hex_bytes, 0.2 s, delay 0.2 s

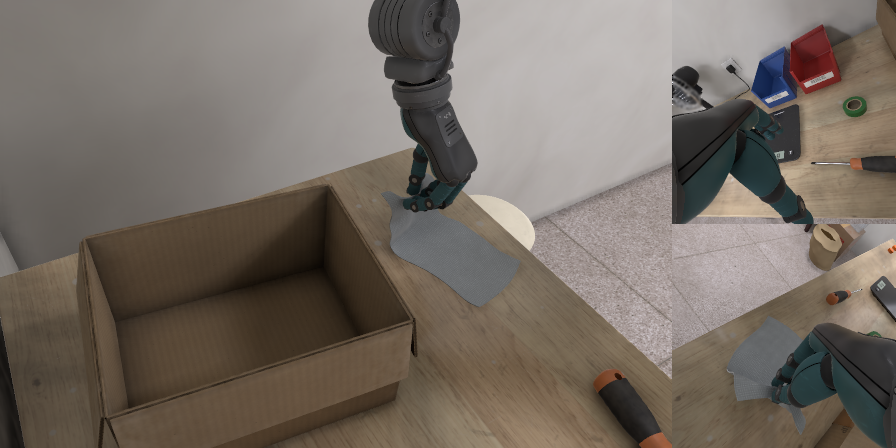R 134 464 562, -24 95 20, 73 31 -61, 0, tips 15 38 126, 22 52 126, 3 51 126, -13 47 122. L 439 330 239, 0 100 0, 62 0 78, 96, tips 15 12 123, 21 -106 124, 4 -106 125, -13 -107 122. Base. Camera 554, 4 68 73, 100 -5 0

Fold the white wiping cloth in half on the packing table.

8008047F58057F7801FFF800800800800800800800800800800800800800800800800800800000800800800800800800800800800800800800800800800
